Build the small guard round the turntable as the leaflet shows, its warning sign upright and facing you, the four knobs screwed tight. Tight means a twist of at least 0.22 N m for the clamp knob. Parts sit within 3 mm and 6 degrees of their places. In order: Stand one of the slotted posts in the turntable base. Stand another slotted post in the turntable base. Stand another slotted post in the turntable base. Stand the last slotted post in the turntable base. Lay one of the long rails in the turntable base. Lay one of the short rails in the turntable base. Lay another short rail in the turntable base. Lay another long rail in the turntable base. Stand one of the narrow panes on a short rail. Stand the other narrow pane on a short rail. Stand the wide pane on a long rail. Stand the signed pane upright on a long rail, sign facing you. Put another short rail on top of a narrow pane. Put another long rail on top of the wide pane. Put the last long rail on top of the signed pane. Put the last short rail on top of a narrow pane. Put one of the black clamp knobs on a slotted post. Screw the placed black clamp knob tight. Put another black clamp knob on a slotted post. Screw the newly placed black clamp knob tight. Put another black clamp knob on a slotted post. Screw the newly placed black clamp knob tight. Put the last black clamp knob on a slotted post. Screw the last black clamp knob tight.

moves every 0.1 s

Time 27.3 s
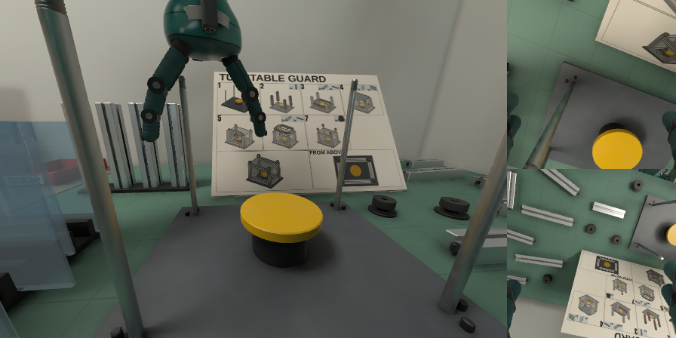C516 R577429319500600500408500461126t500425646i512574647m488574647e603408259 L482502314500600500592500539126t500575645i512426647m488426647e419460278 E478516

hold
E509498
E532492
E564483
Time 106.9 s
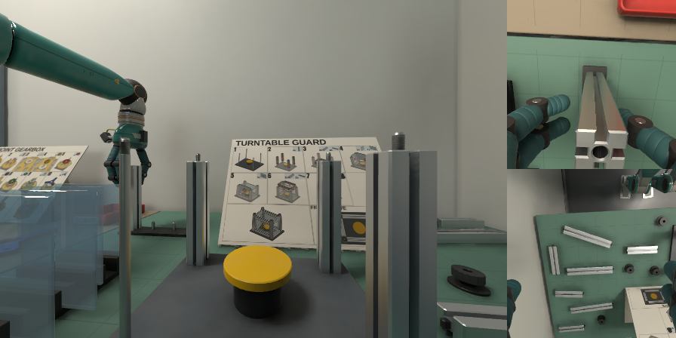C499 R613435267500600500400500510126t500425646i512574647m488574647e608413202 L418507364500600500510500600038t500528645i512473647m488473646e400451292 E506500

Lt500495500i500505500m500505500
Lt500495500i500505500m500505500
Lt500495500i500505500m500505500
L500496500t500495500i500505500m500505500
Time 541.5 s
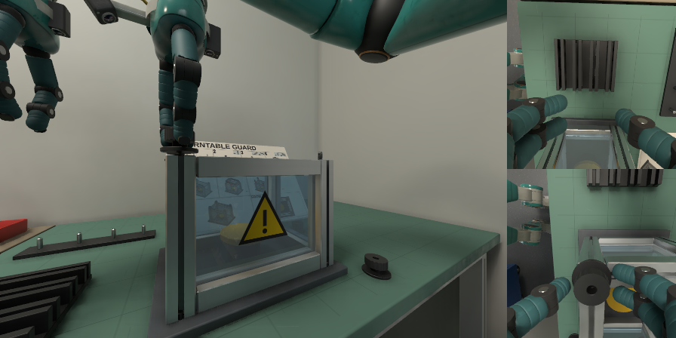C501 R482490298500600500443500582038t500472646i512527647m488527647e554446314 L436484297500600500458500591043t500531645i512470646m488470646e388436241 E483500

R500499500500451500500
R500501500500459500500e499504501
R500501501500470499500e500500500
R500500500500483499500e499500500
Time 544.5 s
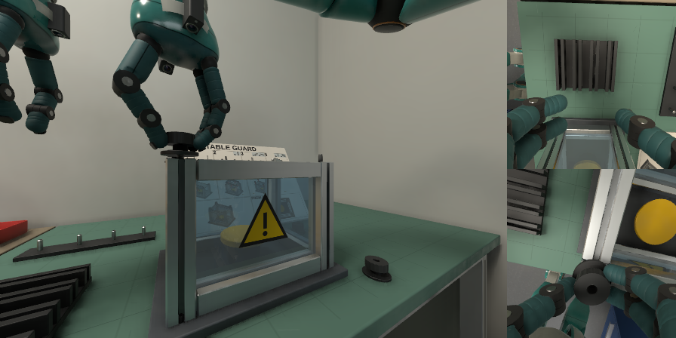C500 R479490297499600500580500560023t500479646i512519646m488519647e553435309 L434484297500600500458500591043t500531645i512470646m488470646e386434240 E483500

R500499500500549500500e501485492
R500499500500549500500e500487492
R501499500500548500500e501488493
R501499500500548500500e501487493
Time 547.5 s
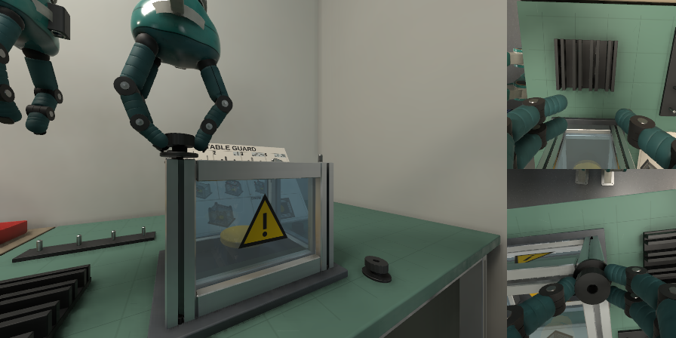C500 R479490297501600501408501461025t500478646i512520647m488520647e551412291 L434484297500600500458500591043t500531645i512470646m488470646e385435240 E483500

Rt500497500i500503500m500503500
Rt500497499i500504499m500504499
Rt500494499i500506499m500507499
Rt500496500i500505500
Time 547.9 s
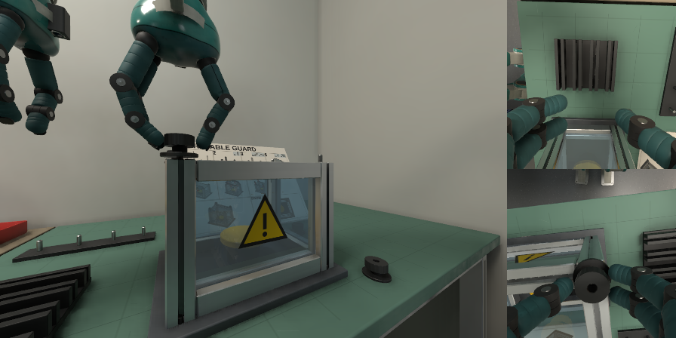C500 R479490297501600501408501461034t500473645i512525646m488525646e551412291 L434484297500600500458500591043t500531645i512470646m488470646e385435240 E483500

Rm500504500
hold
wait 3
R500501500500496500500
R500501500500485500500
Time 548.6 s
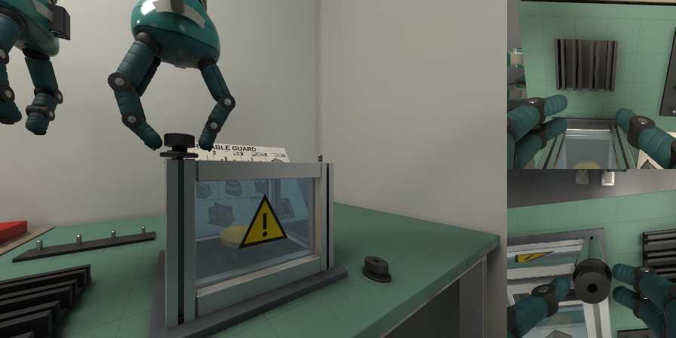C500 R479490297501600501409501459038t500472646i512527646m488527646e551412291 L434484297500600500458500591043t500531645i512470646m488470646e385435240 E483500

R500500500500472500500
R500500499500459500500
R500500500500451500500
R500500500500449500500
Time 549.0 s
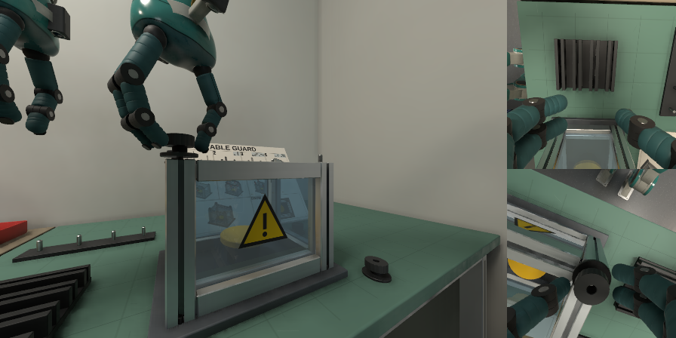C500 R479490297500600501445501416038t500472646i512527646m488527646e553417296 L434484297500600500458500591043t500531645i512470646m488470646e385435240 E483500

R500500500500449500500e502512510
R500500500500448499500e501512509
R500500500500448499500e501513510
R500500500500448500500e501514511
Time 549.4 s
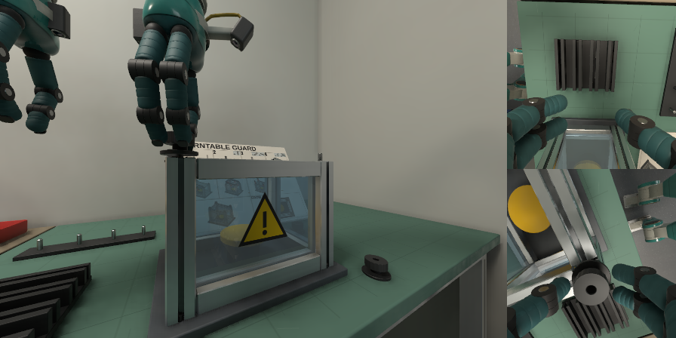C501 R482491298500600501520501402038t500472646i512527646m488527646e556423302 L436485297500600500458500591043t500531645i512470646m488470646e388436241 E483500

R500500500500448500500e501513510
R500500500500448499500e500513509
R500500500500448499500e499513508
R500500500500448500500e500513508
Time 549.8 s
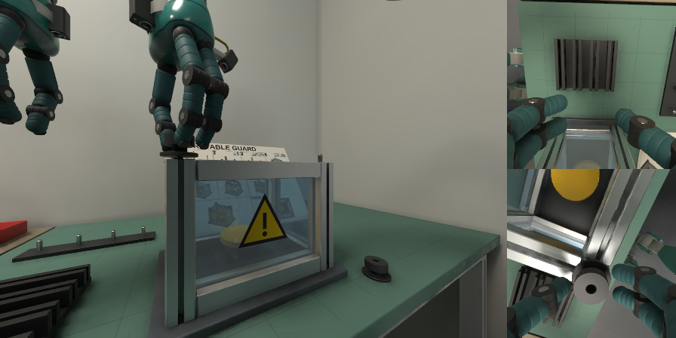C500 R480490297500600501584500445038t500472646i512527646m488527646e553428305 L434484297500600500458500591043t500531645i512470646m488470646e385435240 E483500

R500500500500448500500e500513508
R500500500500448500500e498512507
R499501500500449499500e498513507
R500499499500449499500e498512506
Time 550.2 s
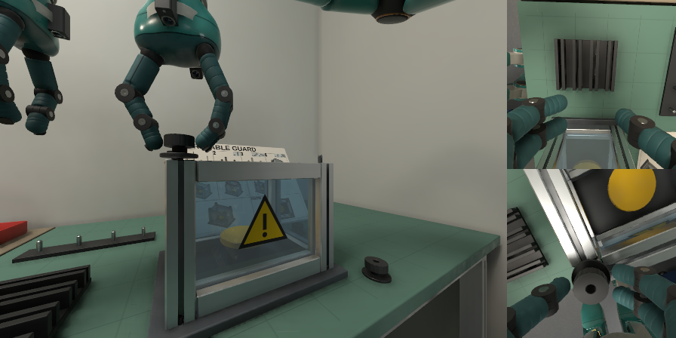C500 R479490297500600501598500520038t500472646i512527646m488527646e553434308 L434484297500600500458500591043t500531645i512470646m488470646e385435240 E483500

R500500499500448500500e499513506
R500499500500448500500e498513506
R500500500500448499500e497513506
R500500500500448500500e498509504
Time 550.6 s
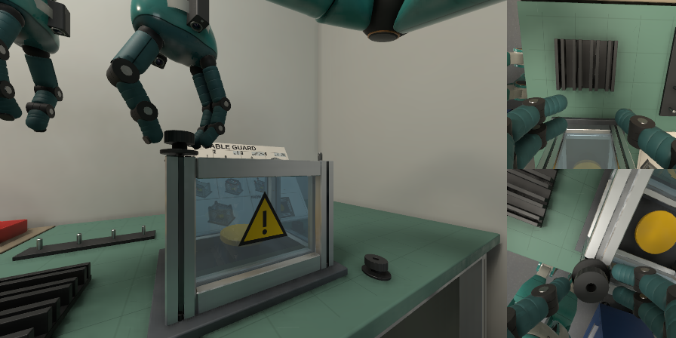C501 R482490298500600501563500578038t500472646i512527646m488527646e555440311 L436484297500600500458500591043t500531645i512470646m488470646e388435241 E483500

R500502500499448499500
R500501501500448499500
R499500500500448500500
R500500500500448500500
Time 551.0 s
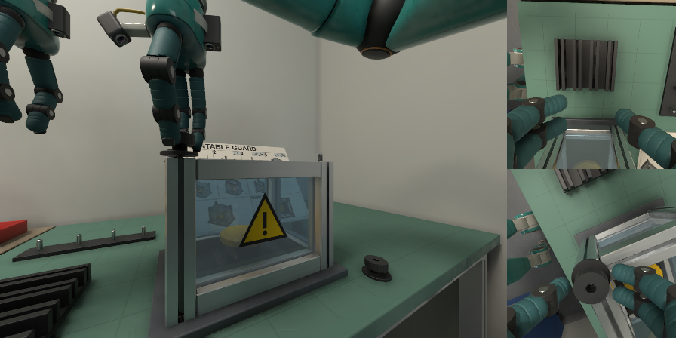C501 R482491298500600500489500599038t500472646i512527646m488527646e554446313 L436485297500600500458500591043t500531645i512470646m488470646e388436241 E483500

R500500500500448500500e498509503
R500500500500448500500e499504501
R500500500500453499500e500497499
R500499500500463499500e500497499
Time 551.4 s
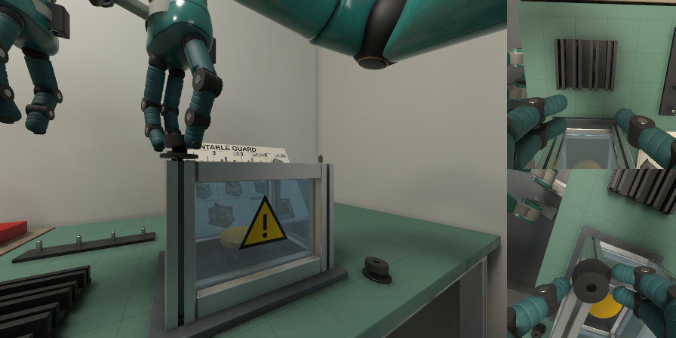C500 R479490297500600501418500557038t500472646i512527646m488527646e551447313 L434484297500600500458500591043t500531645i512470646m488470646e385435240 E483500

R500501500500476500500e499503501
R499499500500489500500
hold
hold
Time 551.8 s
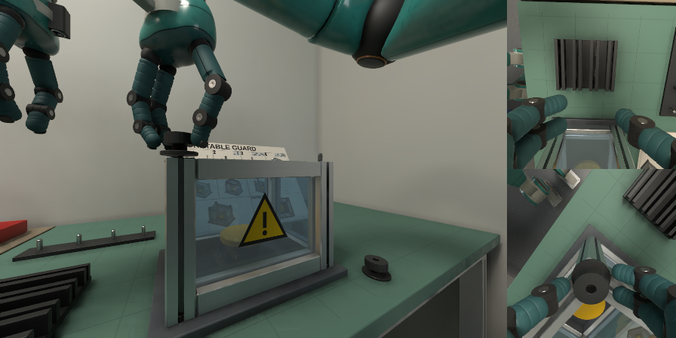C501 R482491298501600500407500538038t500472646i512527646m488527646e553448314 L436485297500600500458500591043t500531645i512470646m488470646e388436241 E483500

hold
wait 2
R501501500
hold
hold
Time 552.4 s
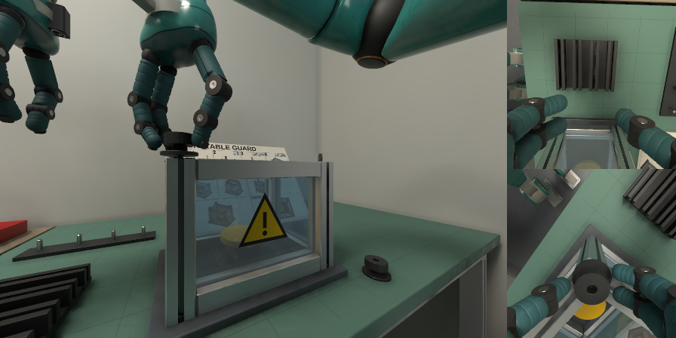C501 R482491298501600500407500538038t500472646i512527646m488527646e553448314 L436485297500600500458500591043t500531645i512470646m488470646e388436241 E483500

hold
Rt500506500i500495500m500495500
hold
Rt500506499i500495500
Rt500506499i500495500m500495500
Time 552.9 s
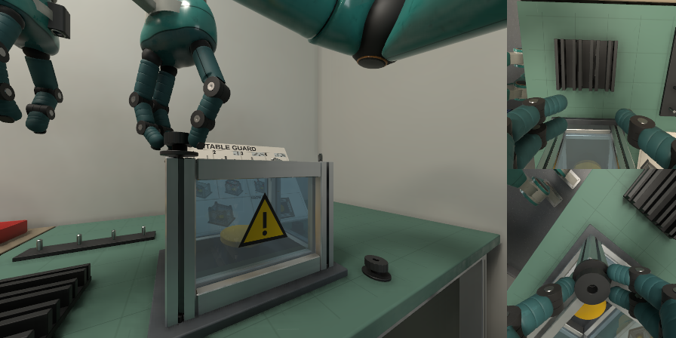C501 R482491298501600500407501538028t500477646i512522646m488522646e553448314 L436485297500600500458500591043t500531645i512470646m488470646e388436241 E483500

Rt500501499i500495500m500495500
Ri500499500
Rt500503499i500498499m500499499
Rt500508498i500496499m500497499
R500500500500505500500t500513497i500493498m500494498
R500500500500514500500t500513496i500492498m500493498
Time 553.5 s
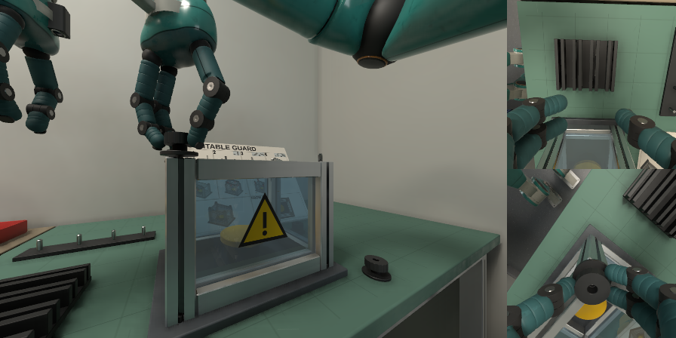C501 R482491298501600500409500541025t500478645i512520647m488520646e553448314 L437485297500600500458500591043t500531645i512470646m488470646e388436241 E483500

R500500501500526501500
R500500501500538501500t500511496e504490497
R500500501500546500500m500493498e503487496
R500500501500549500500e502488496
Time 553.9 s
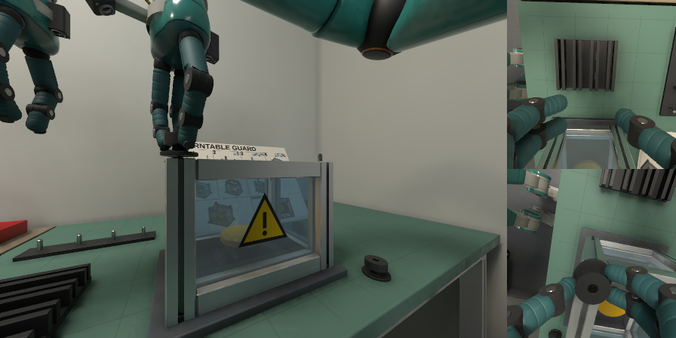C501 R482491298500600500441500581024t500479645i512520647m488520646e554444313 L436485297500600500458500591043t500531645i512470646m488470646e388435241 E483500

R500500501500549500500e502489496 Le501498500
R500500501500549500500e502490496
R500500501500549500500e502490496 Le499504501
R500500501501549500500e503488495
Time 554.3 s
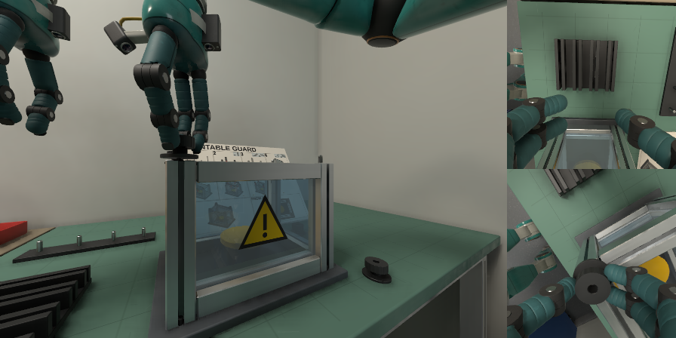C500 R479491297500600500511500599024t500479645i512520647m488519646e552439311 L434484297500600500458500591043t500531645i512470646m488470646e385435240 E483500

R500500501501549500500e503489495
R501500501500549501500e503487494
R501500501500549501500e503488494
R501499501500548500500e502487493
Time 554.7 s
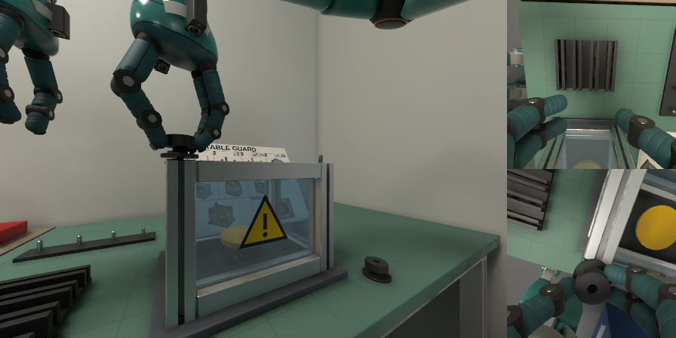C500 R479490297500600501575500567024t500479645i512519647m488519646e553434308 L434484297500600500458500591043t500531645i512470646m488470646e385435240 E483500

R501500501500548500500
R501499501500549500500
R501499501500549500500
R502500500500549500500e501486492
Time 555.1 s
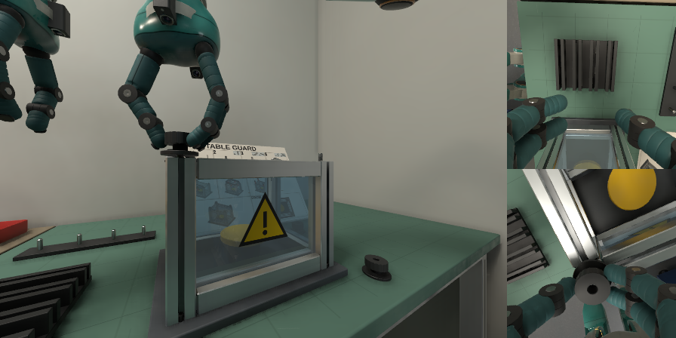C501 R482491298500600500600500500024t500479645i512519647m488519646e556430306 L436485297500600500458500591043t500531645i512470646m488470646e388436241 E483500

R502500500500549500500e501485491
R501500500500548500500e500486491
R501500500500548500500e500488491
R501499500500549500500e500487490
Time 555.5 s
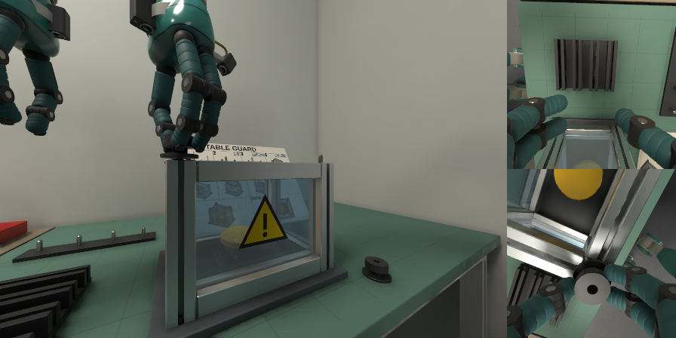C500 R479491297500600501574501433024t500479645i512519647m488519646e553424302 L434484297500600500458501591043t500531645i512470646m488470646e385435240 E483500

R501499500500549500500e499487490
R501499499500548500500e499486489
R501499499500548500500
R501500499500549500500
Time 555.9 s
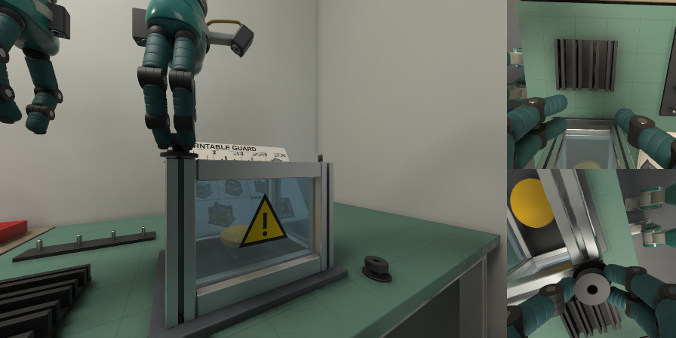C500 R479490297500600500510500401024t500479645i512519647m488519646e553418297 L434484297500600500458500591043t500531645i512470646m488470646e385435240 E483500

R500499499500549500500e499492493
R500499500500548500500e499495495
R500499500500548500500e500499499
R500499499501549500500e500497497
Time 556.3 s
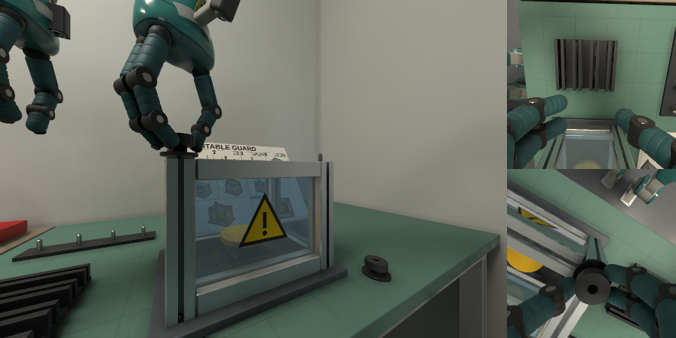C501 R482491298501600500441501419024t500479645i512519647m488519646e555417296 L436485297500600500458501591043t500531645i512470646m488470646e388436241 E483500

R500500500501544500500e499493493
R500500500500534500500e498491492
R500499500500523501500
hold
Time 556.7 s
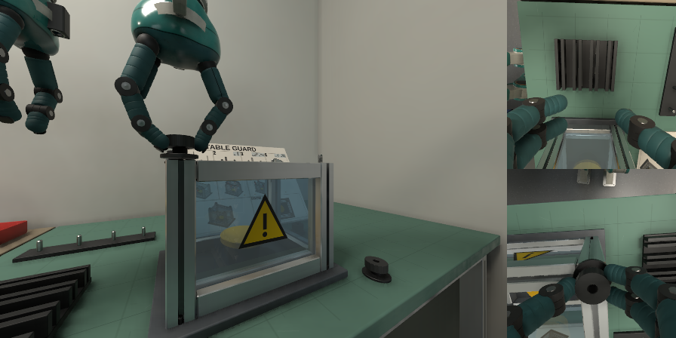C500 R479490297500600501408501460024t500479645i512519647m488519646e552413292 L434484297500600500458500591043t500531645i512470646m488470646e385435240 E483500

R500500500500502500500
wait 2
Rt500506498i500496498m500497499
Rt500501500i500499500m500499500
Rt500499500i500501500m500501500
Rt500497500i500503500m500503500
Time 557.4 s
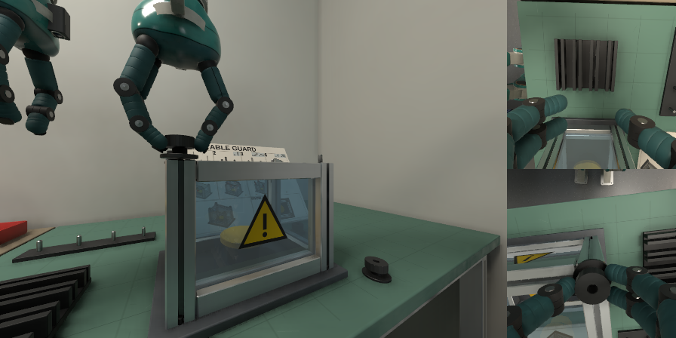C500 R479491297500600501408500461026t500477646i512521647m488521646e552413292 L434484297500600500458500591043t500531645i512470646m488470646e385435240 E483500

Rt500496500i500504500m500504500
Rt500495500i500506500m500506500
hold
hold
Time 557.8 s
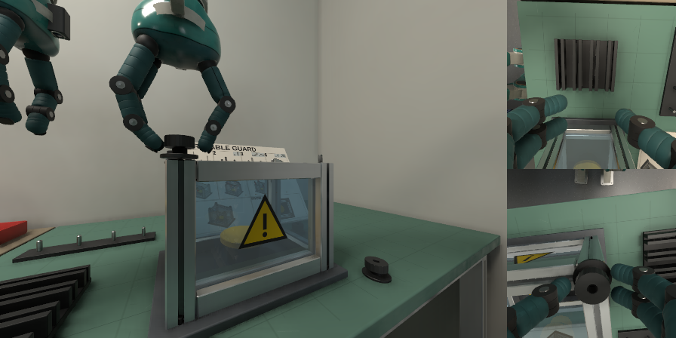C500 R479491297500600501408501461037t500472646i512527647m488526646e552413292 L434484297500600500458500591043t500531645i512470646m488470646e385435240 E483500

hold
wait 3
R500500500500495500500
R500500500500485500500
R500500500500472500500
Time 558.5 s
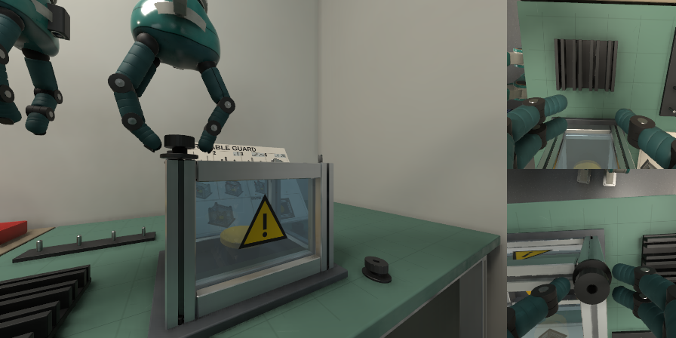C500 R479491297500600501412501452038t500472646i512527647m488527646e552414293 L434484297500600500458500591043t500531645i512470646m488470646e385435240 E483500

R500500500500459500500
R500500500500451499500
R500500500500449499500
R500500500500448500500
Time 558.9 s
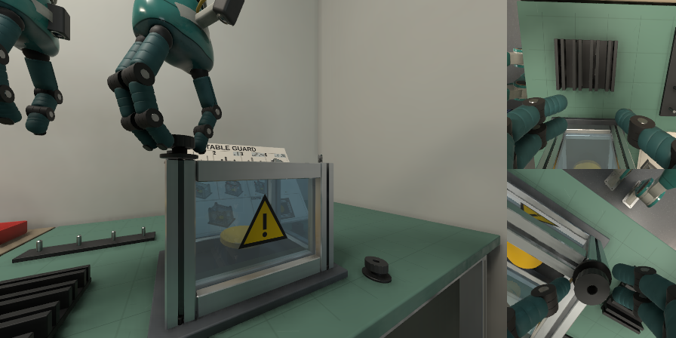C500 R479490297501600501454501411038t500472646i512527647m488527646e553419298 L434484297500600500458500591043t500531645i512470646m488470646e385435240 E483500

R500500500500448500500e502513509
R500500500500448500500e501512508
R500500500500448499500e500513509
R500499500500448500500e500512509
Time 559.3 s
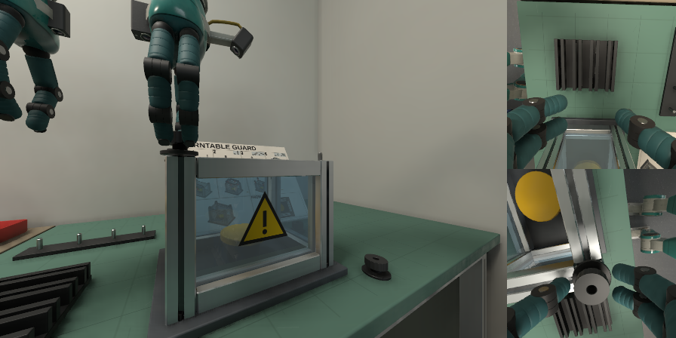C501 R482490298500600501540501408038t500472646i512527647m488527646e557425303 L436484297500600500458500591043t500531645i512470646m488470646e388436241 E483500

R500501500500448500500e500513509
R500500500500448500500e500513508
R500501500500448499500e499514508
R500500500500448499500e499513508
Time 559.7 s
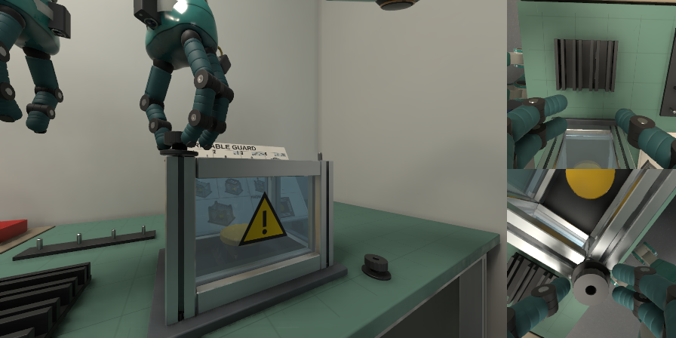C501 R483491298500600501593500463038t500472646i512527647m488527646e556431307 L436485297500600500458501591043t500531645i512470646m488470646e388436241 E483500

R500499500500448500500e499512507
R500500500500448500500e499512506
R500502500500448499500e498514507
R500500500500448500500e498512506
